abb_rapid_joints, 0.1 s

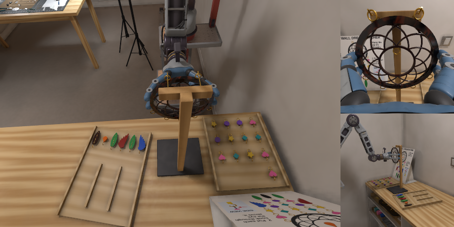R joints 10 30 131 -10 -72 93, 872 -67 1195, 100 0 0, 0 -100 0, 126, tips 18 -88 137, 18 88 137, -18 89 137, -18 -90 136. Torso joints 513. Base. Camera 1146 -105 1551, -56 1 -83, 6 100 -2
MoveAbsJ [9.6,30.1,131.5,-10.1,-71.8,93.3], vmax, fine, tool0;
g_MoveTo 126.1;
Set_thumb [18.5,-88.5,136.9];
Set_index [18.4,88.0,137.1];
Set_middle [-18.4,88.9,136.7];
Set_ring [-18.4,-89.8,136.2];
Set_torso [513.4];
Set_base [0.0,0.0,0.0];

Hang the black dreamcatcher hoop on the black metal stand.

MoveAbsJ [9.4,30.5,131.2,-10.0,-71.9,93.3], vmax, fine, tool0;
Set_thumb [17.3,-77.6,142.1];
Set_index [18.4,66.4,146.0];
Set_middle [-17.4,71.8,144.7];
Set_ring [-17.9,-70.1,145.2];
Set_base [0.2,0.0,0.0];
